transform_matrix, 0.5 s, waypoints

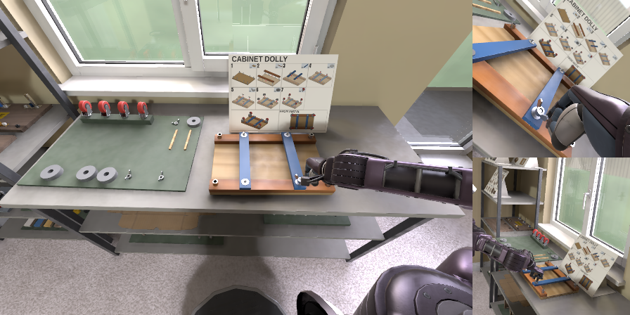R 385 -315 74, 0 0 -100, 97 -26 0, 0, tips 18 37 67, 14 44 106, 5 37 63, -9 34 56, -19 33 50. Base. Head -15 49. Camera 126 -23 555, 63 -17 -75, -26 -97 0
matrix: 0.259 0.966 0.001 0.385 0.966 -0.259 -0.004 -0.315 -0.003 0.002 -1.000 0.074; gripper: 0.000; thumb: 0.018 0.037 0.067; index: 0.014 0.044 0.106; middle: 0.005 0.037 0.063; ring: -0.009 0.034 0.056; little: -0.019 0.033 0.050
base: 0.000 0.000 0.000
head: -0.261 0.854

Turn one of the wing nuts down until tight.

matrix: 0.260 0.966 0.001 0.391 0.966 -0.260 -0.002 -0.289 -0.002 0.002 -1.000 0.072; index: 0.015 0.038 0.103; ring: -0.008 0.033 0.056; little: -0.019 0.032 0.051
head: -0.259 0.854
